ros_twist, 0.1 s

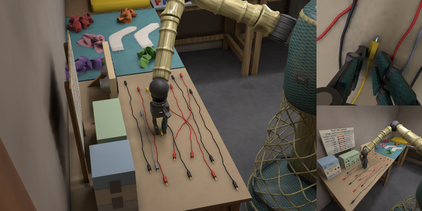R 730 -348 20, 0 -1 -100, 91 -41 1, 22. Base. Camera 1555 804 1193, -47 -66 -59, -80 60 -3

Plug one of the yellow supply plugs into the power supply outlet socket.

twist: {linear: {x: -0.001, y: 0.004, z: -0.011}, angular: {x: 0.02, y: 0.03, z: -0.02}}
gripper: {position: 0.022}
cmd_vel: {linear: {x: 0.000, y: 0.000}, angular: {z: 0.00}}
